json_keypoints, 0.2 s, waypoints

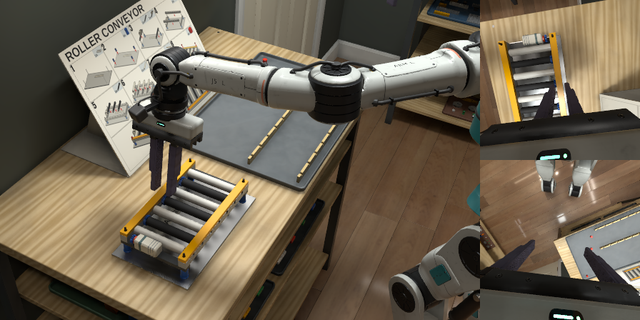R 439 33 1103, 0 0 -100, 0 100 0, 128. L 314 759 892, -9 14 -99, 85 53 0, 25. Base. Camera -530 1118 1732, 65 -41 -64, -51 -86 4
{"right": {"points": [439.5, 32.8, 1222.8, 439.5, -41.1, 1102.8, 439.5, 106.9, 1102.8]}, "left": {"points": [324.8, 741.9, 1009.8, 332.9, 771.0, 891.6, 294.9, 747.1, 891.6]}, "base": [0.0, 0.0, 0.000]}

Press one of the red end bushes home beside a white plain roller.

{"left": {"points": [324.8, 741.8, 1015.8, 335.0, 772.3, 897.6, 292.8, 745.8, 897.6]}, "base": [-0.3, 0.0, 0.000]}
